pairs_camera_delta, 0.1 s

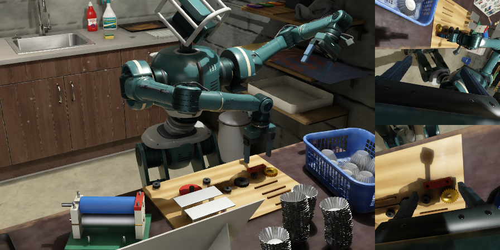R 258 115 1634, 0 91 42, 87 -21 45, 89. L 478 -217 1688, -51 86 1, -72 -42 -55, 110. Base. Camera 851, 0 -91 -42

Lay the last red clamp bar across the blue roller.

R: position x=+1 y=+26 z=+11 rotation rx=+0.0 ry=+0.0 rz=+0.0 | L: position x=+0 y=+0 z=+0 | base forward=+0 left=+0 turn_left=+0.0
